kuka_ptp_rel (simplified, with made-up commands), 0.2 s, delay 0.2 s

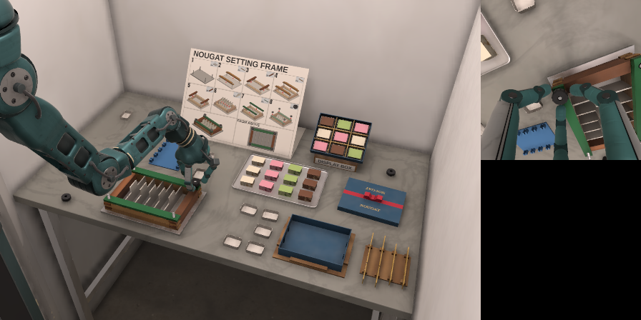R joints -54 20 73 -30 -66 -129, 390 347 68, 0 0 -100, -99 -16 0, 37, tips 0 -27 153, 23 13 152, -23 14 152. Torso joints 845. Base. Camera 381 -724 1012, 10 77 -63, 99 -14 0

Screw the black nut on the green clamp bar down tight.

PTP_REL {A1 -0.02, A2 0.11, A3 -0.22, A4 -0.04, A5 0.06, A6 0.06}
GRIP(27.7)
SET_thumb({thumb_x 0.0, thumb_y 3.0, thumb_z 0.0})
SET_index({index_x -3.8, index_y -1.6, index_z 0.6})
SET_middle({middle_x 3.0, middle_y -1.0, middle_z 0.0})
